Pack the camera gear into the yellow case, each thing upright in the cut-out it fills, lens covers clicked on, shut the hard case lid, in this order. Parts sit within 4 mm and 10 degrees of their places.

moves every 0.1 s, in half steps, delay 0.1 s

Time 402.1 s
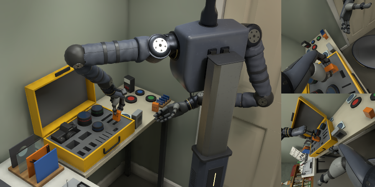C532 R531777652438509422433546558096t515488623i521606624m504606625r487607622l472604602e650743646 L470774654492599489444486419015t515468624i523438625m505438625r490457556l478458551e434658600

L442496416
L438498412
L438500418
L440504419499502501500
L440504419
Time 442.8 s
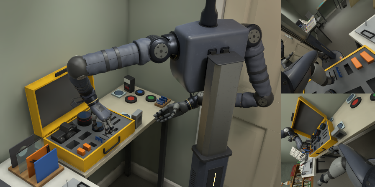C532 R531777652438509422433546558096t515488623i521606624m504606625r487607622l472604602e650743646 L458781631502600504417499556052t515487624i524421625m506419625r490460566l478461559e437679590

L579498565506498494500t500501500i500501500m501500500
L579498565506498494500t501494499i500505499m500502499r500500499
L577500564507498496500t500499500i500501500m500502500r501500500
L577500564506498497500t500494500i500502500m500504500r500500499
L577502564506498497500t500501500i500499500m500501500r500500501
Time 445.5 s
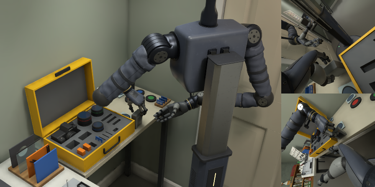C532 R531777652438509422433546558096t515488623i521606624m504606625r487607622l472604602e650743646 L498795684511598518416500554046t515483624i524423625m506423625r490460566l478461559e458727618

L501504499
hold
hold
hold
Lt500492500i500508500m500508500
Lt500488500i500511500m500512500
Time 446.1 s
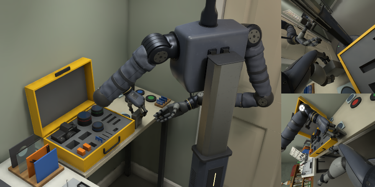C532 R531777652438509422433546558096t515488623i521606624m504606625r487607622l472604602e650743646 L498796683511598518416500554045t515483624i524423625m506423625r490460566l478461559e458728618

Lt500489500i500512500m500512500
Li500512500m500512500
Lt500496499i500501499m500502499r500500499
Lt502483495i499505497m499506496r500500497l501499498
Lt503470490i498509496m499509494
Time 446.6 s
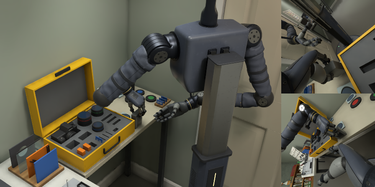C532 R532777652438509422433546558096t515488623i521606624m504606625r487607622l472604602e650743646 L498796683511598518416500554028t515478625i524435626m507434626r490460566l478461559e458728618

Lt503469489i498513496m499513494r500500497l501499497
Li498515496m499515495r500500497
Lr500500497l500500498
Lm500515494r500500497l500500498
Lr500500497l500500498
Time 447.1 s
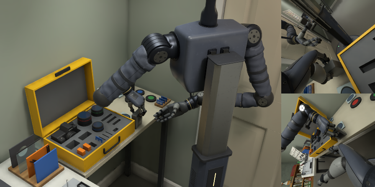C532 R531777652438509422433546558096t515488623i521606624m504606625r487607622l472604602e650743646 L498796683511598518416500554026t515474624i523433625m505433625r490460561l479460555e458728618

L499488501
L500468500r500499497l500499498
L497440497
L492414494500498500500
L482400487499494499500r499499499l500499499
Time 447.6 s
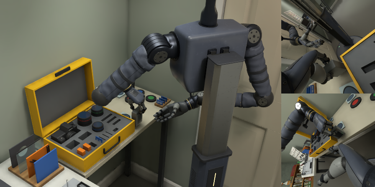C532 R531777652438509422433546558096t515488623i521606624m504606625r487607622l472604602e650743646 L497787683511598518416500554026t515474624i524433625m507433625r490459557l479459552e454724616

L469404477499488499500e465456462
L458422469500480500500
L452446466500470500500r500499499l500500499
L452468466499464499500
L458482469499464499500
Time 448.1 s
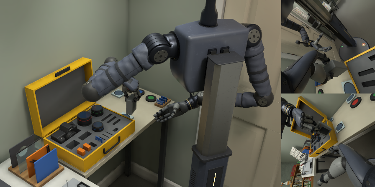C532 R531777652438509422433546558096t515488623i521606624m504606625r487607622l472604602e650743646 L487767676508598520407500537026t515474624i524433625m507433625r490458556l478458551e445709602

L463488474500464500500
L468490479500464500500
L470492481500462500500
L472494480500462500500
L473496481501464501500
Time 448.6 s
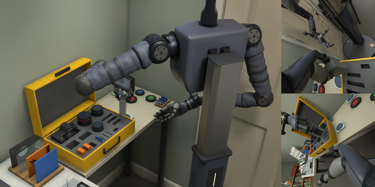C532 R531777652438509422433546558096t515488623i521606624m504606625r487607622l472604602e650743646 L478764670502598521400500507026t515474624i524433625m507433625r490458556l478458551e441696591

L475496483501464501500
L480496486501466499500
Re501500501 L482496487500464497500e471358556
L479498490500462500500
L470498487500460503500
